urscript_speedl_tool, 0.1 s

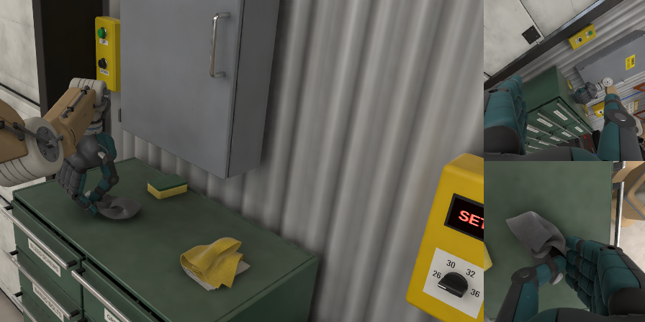R -322 597 1059, -2 100 1, -79 -1 -62, 0, tips 0 -10 176, 43 13 182, 14 13 182, -14 13 182, -43 13 182. L -847 534 1087, 89 3 46, 25 -87 -43, 156, tips 0 96 180, 43 -93 184, 14 -93 184, -14 -93 184, -43 -93 184. Camera 634, 4 40 92, 100 -9 0

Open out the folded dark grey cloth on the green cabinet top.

speedl(in_tool([0.011, 0.001, -0.097, 0.24, -0.06, -0.04]), a=5) # right
rq_move(255) # right
set_thumb([0.000, 0.000, 0.000]) # right
set_index([0.000, 0.000, 0.000]) # right
set_middle([0.000, 0.000, 0.000]) # right
set_ring([0.000, 0.000, 0.000]) # right
set_little([0.000, 0.000, 0.000]) # right
speedl(in_tool([-0.004, 0.008, -0.002, 0.00, 0.00, 0.00]), a=5) # left
rq_move(0) # left
set_thumb([0.000, 0.000, 0.000]) # left
set_index([0.000, 0.000, 0.000]) # left
set_middle([0.000, 0.000, 0.000]) # left
set_ring([0.000, 0.000, 0.000]) # left
set_little([0.000, 0.000, 0.000]) # left
